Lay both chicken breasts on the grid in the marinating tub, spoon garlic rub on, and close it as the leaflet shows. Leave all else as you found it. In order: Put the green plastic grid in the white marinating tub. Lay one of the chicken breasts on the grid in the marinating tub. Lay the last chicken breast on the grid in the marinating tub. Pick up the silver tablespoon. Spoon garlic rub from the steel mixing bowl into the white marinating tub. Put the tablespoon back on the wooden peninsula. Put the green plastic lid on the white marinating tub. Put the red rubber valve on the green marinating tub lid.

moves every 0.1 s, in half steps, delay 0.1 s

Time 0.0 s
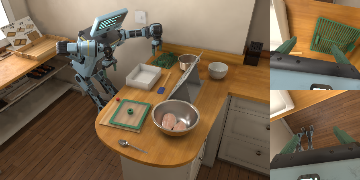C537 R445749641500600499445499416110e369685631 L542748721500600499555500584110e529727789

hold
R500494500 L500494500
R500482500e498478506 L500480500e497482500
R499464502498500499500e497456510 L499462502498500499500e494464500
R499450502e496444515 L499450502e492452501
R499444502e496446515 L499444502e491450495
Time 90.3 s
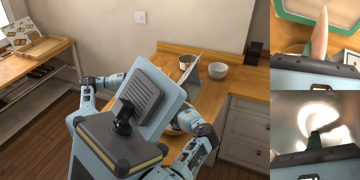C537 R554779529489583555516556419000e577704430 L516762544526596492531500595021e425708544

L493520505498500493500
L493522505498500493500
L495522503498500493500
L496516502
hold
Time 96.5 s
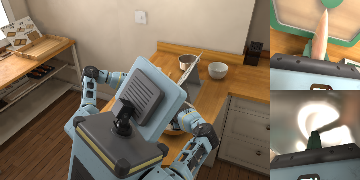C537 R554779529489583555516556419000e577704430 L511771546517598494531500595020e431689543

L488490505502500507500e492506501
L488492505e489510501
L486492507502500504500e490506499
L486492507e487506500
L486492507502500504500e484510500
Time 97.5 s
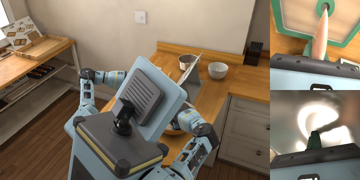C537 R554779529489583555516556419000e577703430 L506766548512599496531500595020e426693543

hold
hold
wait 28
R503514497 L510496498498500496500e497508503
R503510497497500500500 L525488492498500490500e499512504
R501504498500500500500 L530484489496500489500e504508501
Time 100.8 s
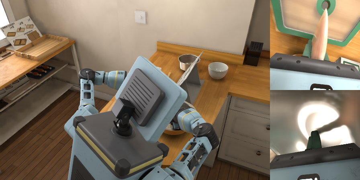C537 R554779529489583555516556419000e576703430 L508765548514599496531500595020e426693543

R503498500500498497500 L534482487495500488500
R505486497498488490500 L536482486496500486500
R507476495496478483500 L532484487496500489500
R508478494494472479500 L521490491498500493500
R508484494494472479500
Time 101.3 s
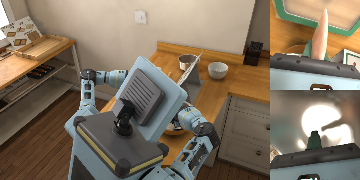C537 R555776529491585552530553421000e577702430 L516760544524597492531500595020e427694543

R508490494494472479500
R508492494494472479500
R508496494495472478500e490488505
R509496492495472478500
R509496492492472478500
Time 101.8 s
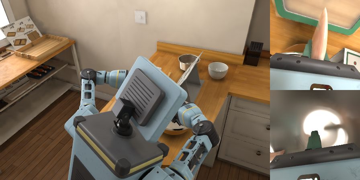C537 R558773527495589546561539431000e576700430 L517760544524597492531500595020e428694543

R508498494492472478500 L500500500
R510500495495472478500
R508504494494472479500
R508508494494472479500
R508508494495472478500
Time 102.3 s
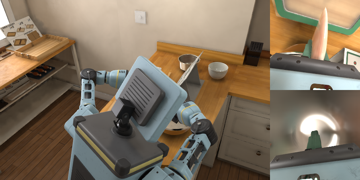C537 R560773525502592540583520448000e574699431 L517760544524597492531500595020e428694543

R509506492495472478500
R509506492494472479500e493490502 L500500500
R508510494494472479500
R510514495494474479500
R507520495494476482500
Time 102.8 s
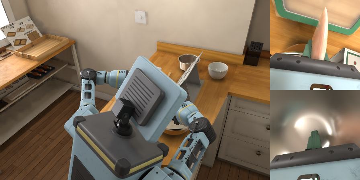C537 R563775524511592537596499473000e573697432 L517760544524597492531500595020e428694543

R507524495497480485500
R505522497499488492500
R504520501
R503518503
R503518503
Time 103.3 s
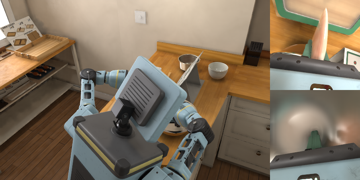C537 R563779523515593534598490484000e571699434 L517760544525597492531500595020e428694543

hold
R503518503
hold
R503518503507500498500
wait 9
R502512501504500498500
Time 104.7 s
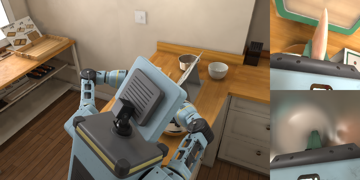C537 R563779523515593533598490484000e571700434 L517760544525597492531500595020e428694543

R502506501
R502500501503500500500
R499492502503502503500
R489484507504510511500
R481480510504520519500
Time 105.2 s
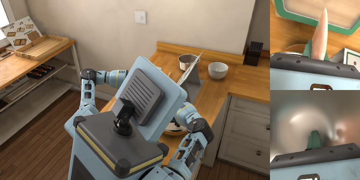C537 R563778523514594532598492482000e571700434 L517760544524597492531500595020e428694543

R477482515504524527500
R477484515502526528500e497506503
R477492512501526527500e495506503
R476496513502526525500
R476500513502526525500
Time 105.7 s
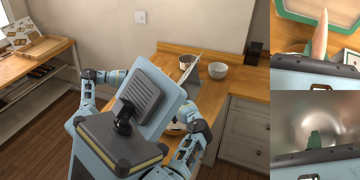C537 R557773526499595533590515460000e570701435 L517760544524597492531500595020e428694543

R477504512501526527500
R478500513501526527500
R477502512501524527500
R478506513502524525500
R480516512501524524500
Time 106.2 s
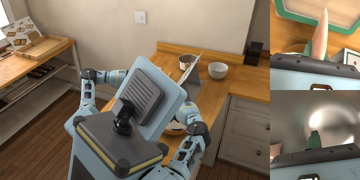C537 R550774530484592536571536440000e570706435 L517760544524597492531500595020e428694543

R480520512502522523500
R481524510502518520500
R490518505501512511500
R496514502499504504500
R500510500
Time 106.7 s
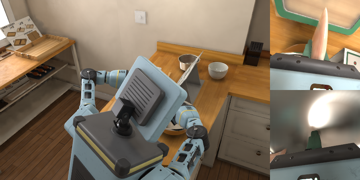C537 R546779532475588540554547430000e570712436 L517760544524597492531500595020e428694543

R500510500
hold
hold
hold
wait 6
R500510500 L500486503505510510500
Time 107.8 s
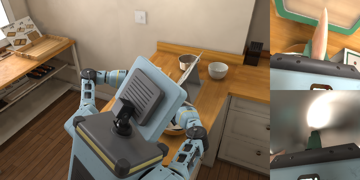C537 R546780532475588540554547430000e570713436 L517760544524597492531500595020e428694543

R500512500 L499474504509522521500
L502470504510528522500
L503472505512528520500
L505476507511530517500
L509482505513532516500
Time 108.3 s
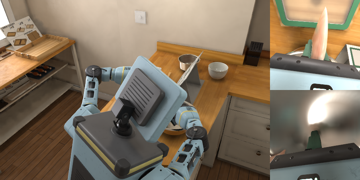C537 R546780532474588540553547430000e570714436 L517754545506600497551499586020e437689543

L510486503512532513500
L510486503512532513500
L510486503512532513500
L512486505512532513500
L512488505512532510500
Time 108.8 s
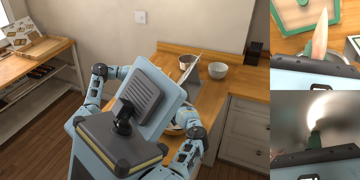C537 R546780532474588540553547430000e570714436 L519751546492599510575499567020e447684541

L512490505515534507500
L513492503516534506500
L513492503515534504500
L513492503515534504500e509484492
Re497498503 L513494503515534504500
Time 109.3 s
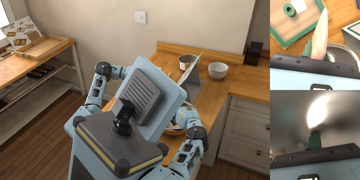C537 R546780532474588540553547430000e570714436 L522749547490596528592498540020e453682540

L514492502515532504500
L513492503515532504500
L514494502515534504500
L514494502515532504500
L508496499509520502500
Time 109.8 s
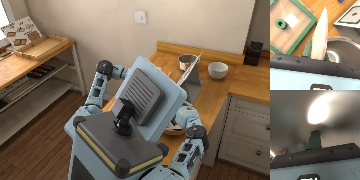C537 R546780532474588540553547430000e570713436 L525748548496589545600499509020e455679538

hold
L500498500
hold
L501498498
hold
L501496498
R500514500 L499486502503500500500
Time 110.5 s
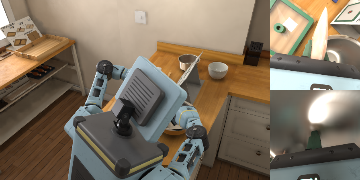C537 R546780532474588540553547430000e570713436 L526748549498588548600500504020e455678538

R500518500 L497476503506500500500
L496472502506500500500
L496472505506500500500
L498470506506500500500
L496468505506502500500
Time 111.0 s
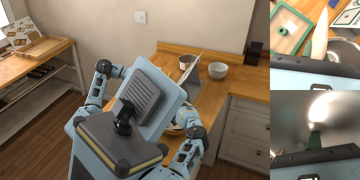C537 R546780532474588540553548430000e570713436 L525743550498585552600500504020e454676537

R503518500 L496466502506502500500
L496468502506500500500
L499484504
hold
L502502504
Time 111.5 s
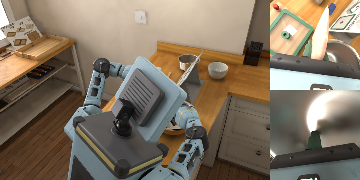C537 R546780532474588540553548430000e570713436 L524736550498582557600500504020e452673536

hold
hold
hold
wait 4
L500480500487500500509
L498462496474500499500
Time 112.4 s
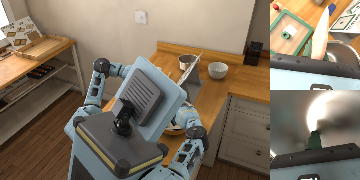C537 R546780532474588540553548430000e570713436 L524736550498583556600500503019e453673536

L492460488467500498500
L483472483467500498500
R504512501 L474484478467500498500
R503504500498500499500 L467492474467500498500
R502498501500500500500 L464494472467500498500
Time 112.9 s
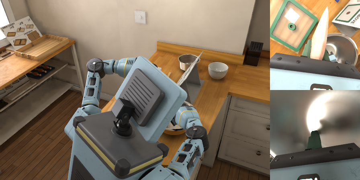C537 R546780532474588540553548430000e570713436 L519728546500596529600499503022e444674537

R504488498500500500540 L462492468467500498500
R519462484497500497540 L460492466467500501500
R534438469493502496540 L463494469470500501500
R541428464490502497531 L480498480482500500500
R542430462490502497500e523444475
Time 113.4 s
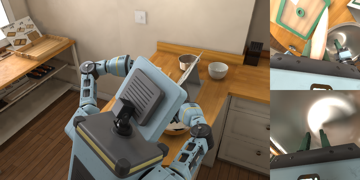C537 R551770528476590537553544428036e574707433 L509726538500600501600499503023e433679539

R546432458490502497500e526444469 L500500500
R548434452491502498500e532450462
R550442438494500498500e543456450
R554446427e551458430
R556456422e552466423
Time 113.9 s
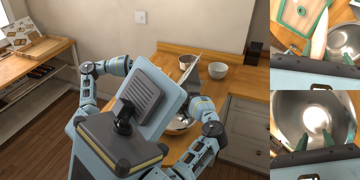C537 R564752514479593531553538424046e583693422 L509726537500600500600500503023e432680539

R556468422e549480424
R555490423e545492425
R550508432e537498432
R529514459
R509506486
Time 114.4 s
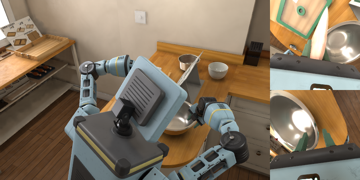C537 R578748494479593531553538424046e595688401 L509726537500600500600500503023e432679539

hold
hold
hold
hold
hold
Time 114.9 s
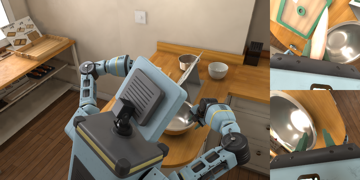C537 R578748493478593531553538424046e596688400 L509726537500600501600500503023e432679539

R500500500 L498500499
hold
L500498497
hold
hold
hold
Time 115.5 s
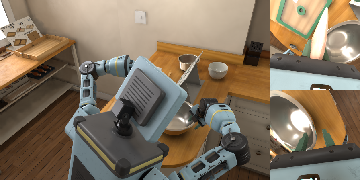C537 R578748493478593531553538424046e596688400 L509726537500600501600500503023e432679539

R494520508
R487540518
R485550521
R486544520
R491528511
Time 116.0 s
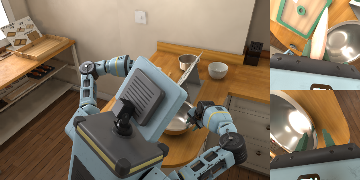C537 R576756497478593531553538424046e595692404 L509726537500600500600500503023e432679539

hold
hold
R501500498500502500460
R500500500500502500460
R500500500500500500460
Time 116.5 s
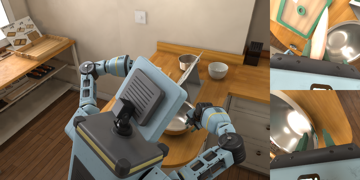C537 R575758498479593531553538424038e595693405 L509726537500600501600500503023e432679539

R500500500500498500470
hold
hold
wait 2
R491502489500512500500
R481502482500522500500
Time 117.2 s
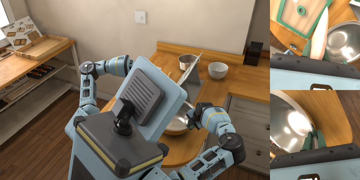C537 R575758498478593531553538424016e595693405 L509726537500600500600500503023e432679539

R474502478497524500500e496466489
R473502480497522500500
R474502481497524500500
R474502481497524500500
R473502482497524500500
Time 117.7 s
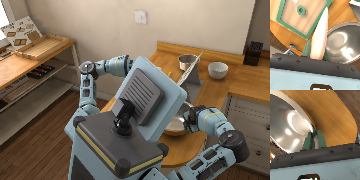C537 R569758493486592536534538414016e594685402 L509726537500600500600500503023e432679539

R473502485497524500500
R472502487497524500500
R473502488497522500500
hold
R494502498
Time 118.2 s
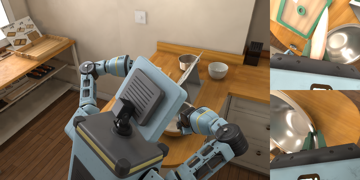C537 R562758489495592538512538408016e591677402 L509726537500600500600500503023e432679539

R498502499499500502500
hold
hold
R500502500498500499530
hold
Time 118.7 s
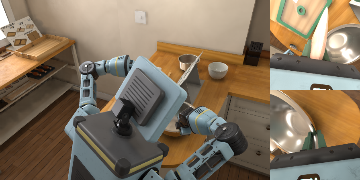C537 R561758489496592538511538408016e590677402 L509726537500600500600500503023e432679539

R500502500
hold
R500494497e497492497
R500468487e501482480
R502438476e503470463
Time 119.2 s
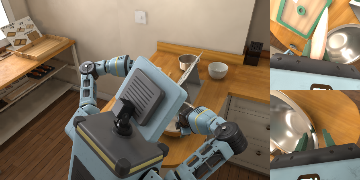C537 R561757488496593537511537408046e590676403 L509726537500600500600500503023e432679539

R507428464499498502500e503464450
R509434455497498500500e504468446
R516452438493500499500e509478440
R523470420487500500500e511484434
R528484408483500499500
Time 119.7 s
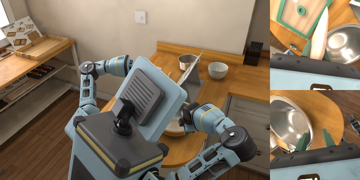C537 R564741475496594534511534407046e591668389 L509726537500600500600500503023e432679539

R529494404483500499500 L500500500
R529496404483500499500
R530494405481500497500e517518428
R532494404481500497500e515522426
R532496404481500497500e515530426
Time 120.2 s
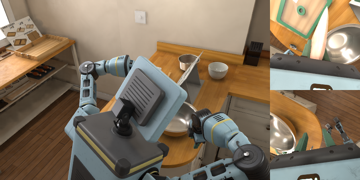C537 R572739449498598519512519403046e595668369 L509726537500600500600500503023e432679539

R530494405483500499500e512536427
R530496402481500497500e506534424
R530494402481500497500e503538432
R528492411484500497500
R518496445488500498500
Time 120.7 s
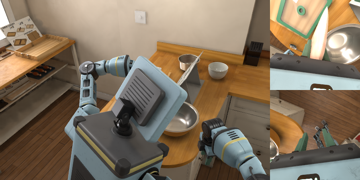C537 R580737423499600503512504401046e597678348 L509726537500600500600500503023e432679539

R507500480
hold
hold
hold
B499501500
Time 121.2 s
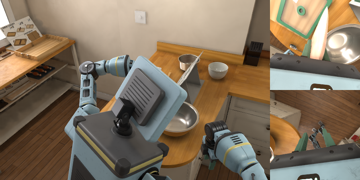C537 R581736418500600500512500401046e597680343 L509726537500600500600500503023e432679539

B496504499
B493509498
B490513497
L496498502498498499500 B487516496
B484519495
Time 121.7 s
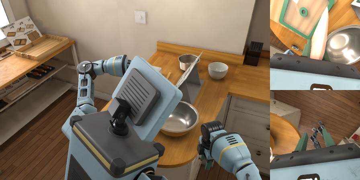C537 R576736419500600500511500401046e592680343 L504726538500600500600500502023e429679540

B481523494
B478526494
B476529493
B474531492
B473533492
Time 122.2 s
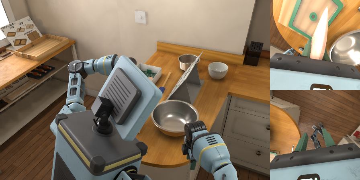C537 R558736419500600500509500400046e574680343 L490726540500600500600500501023e415679544

B471535492
B470537491
L497500500 B469538491
B469538491
B469538491
